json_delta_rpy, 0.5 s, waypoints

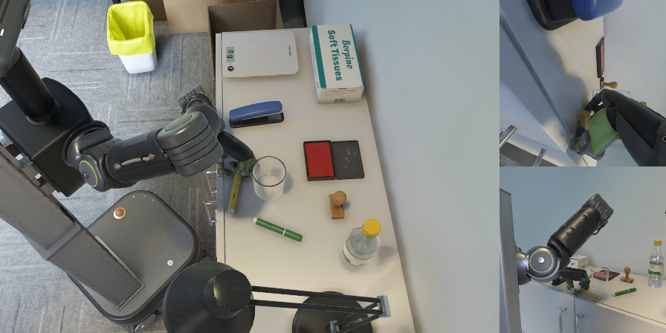R 292 -304 803, -56 -39 -73, 56 -83 1, 19, tips 18 27 97, 20 74 97, 6 50 71, -12 46 63, -26 44 58. Camera -38 -692 1793, 33 34 -88, 68 -74 -3

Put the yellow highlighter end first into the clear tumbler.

{"arm": {"position": {"x": -0.1, "y": -0.4, "z": -2.5}, "rotation": {"roll": 0.1, "pitch": 0.0, "yaw": 0.0}, "grip": 0.13, "thumb": {"thumb_x": 1.1, "thumb_y": 5.4, "thumb_z": 0.0}, "index": {"index_x": 1.3, "index_y": -7.2, "index_z": 0.1}, "middle": {"middle_x": 0.0, "middle_y": -0.4, "middle_z": -0.1}, "ring": {"ring_x": 0.0, "ring_y": 0.0, "ring_z": -0.1}}}
